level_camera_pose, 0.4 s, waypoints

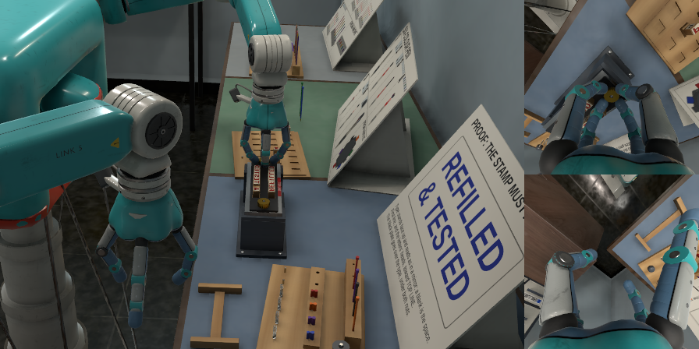R -120 499 618, 0 100 0, 100 0 0, 57, tips 0 -35 123, 96 0 109, 0 35 123, -95 0 110. L 31 572 1088, 0 100 0, -2 0 100, 20, tips 0 17 123, 17 0 124, 0 -17 124, -17 0 123. Base. Camera 678, 2 49 87, 100 -5 0
R470625405500600500600500500057t500500500i500500500m500500500r500500500 L508643522500600500498500600020t500500500i500500500m500500500r500500500 B500500500

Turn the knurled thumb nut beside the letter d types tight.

Rr498500498 L508643522500600500547500588002t500487493i478500489m500519490r519500490
